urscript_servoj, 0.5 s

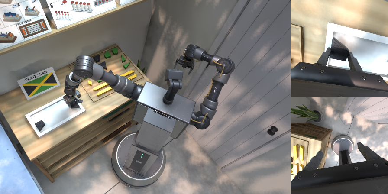R joints 139 3 -113 99 -62 45 -172, 455 -26 274, 0 0 -100, 0 -100 0, 110. L joints 27 145 -116 122 -11 15 127, -80 618 74, 0 0 -100, -87 49 0, 54. Torso joints 680. Base. Camera -751 63 1574, 54 5 -84, 35 -92 17
servoj([2.4229, 0.0447, -1.9725, 1.7207, -1.0734, 0.7894, -3.0091]) # right
rq_move(0) # right
servoj([0.4661, 2.5226, -2.0282, 2.1377, -0.1837, 0.2631, 2.2110]) # left
rq_move(130) # left
set_torso([0.680])
set_base([0.000, 0.000, 0.0000])

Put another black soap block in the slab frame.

servoj([2.4252, 0.0444, -1.9721, 1.7195, -1.0742, 0.7919, -3.0100]) # right
servoj([0.4368, 2.4839, -2.0668, 2.1391, -0.1138, 0.2391, 2.2169]) # left
rq_move(139) # left
set_torso([0.679])
set_base([0.000, 0.000, 0.0002])
